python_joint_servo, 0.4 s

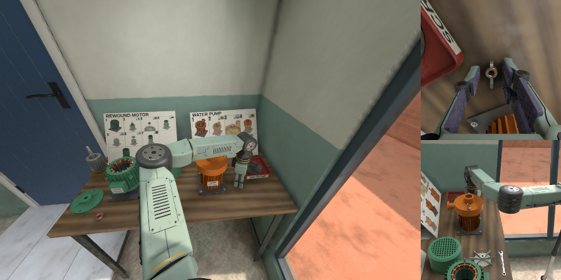R joints -20 97 97 98 84 82 46, 690 -250 20, 0 0 -100, -84 54 0, 34. Torso joints 611. Base. Camera 243 -16 599, 82 -15 -56, -18 -98 0
arm.servo_j([-0.351, 1.695, 1.689, 1.702, 1.459, 1.437, 0.801])
arm.gripper.move(0.034)
torso.move(0.611)
base.move(0.000, 0.000, 0.000)

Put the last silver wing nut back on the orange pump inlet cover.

arm.gripper.move(0.000)
